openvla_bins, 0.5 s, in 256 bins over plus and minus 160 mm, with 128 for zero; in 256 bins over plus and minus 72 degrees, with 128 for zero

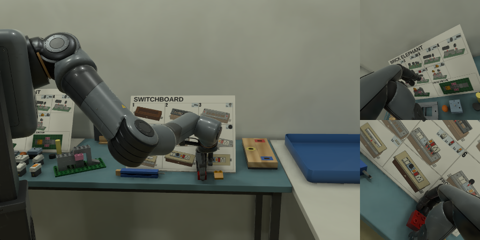R 79 190 1184, 2 97 26, 1 -26 97, 47, tips 17 15 124, 26 79 124, 6 79 124, -13 40 67. L -648 -96 1303, 3 96 27, 38 24 -89, 96, tips 17 13 122, 29 -106 123, 6 -107 125, -18 -107 121. Base. Camera 1286, -3 -96 -27

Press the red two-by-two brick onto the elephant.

128 130 129 128 128 128 87 128 136 128 127 122 128 128 121 128 128 128 128 128 128 128 128 128 128 255 128 128 128 128 128 128 128 128 128 128 128 128 128 128 128
